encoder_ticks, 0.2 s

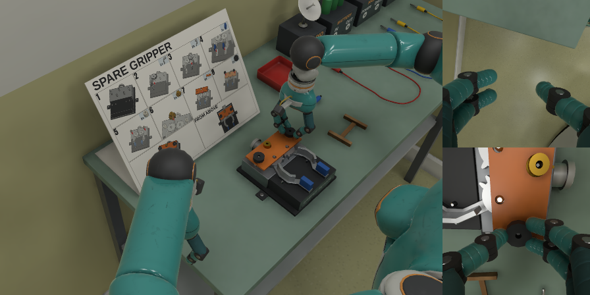R joints 80 46 -56 95 79 -98 57, 497 -132 84, 0 0 -100, 100 8 0, 17, tips 0 -17 145, 12 18 147, -12 17 146. L joints 92 87 -77 116 -82 81 -118, 420 307 139, 0 0 -100, -98 -22 0, 40, tips 0 29 145, 12 -28 147, -12 -28 146. Torso joints 462. Base. Camera 79 566 915, 45 -48 -75, -71 -71 3
2955,2575,1409,3124,2943,937,2698,17,0,-17,145,12,18,147,-12,17,146,3094,3034,1173,3368,1119,2973,706,40,0,29,145,12,-28,147,-12,-28,146,462,0,0,2048

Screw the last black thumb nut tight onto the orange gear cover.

2944,2564,1428,3121,2929,922,3016,2,0,-4,140,12,8,144,-12,9,143,3093,3034,1173,3368,1119,2973,706,41,0,29,145,12,-28,146,-12,-28,146,462,0,0,2048
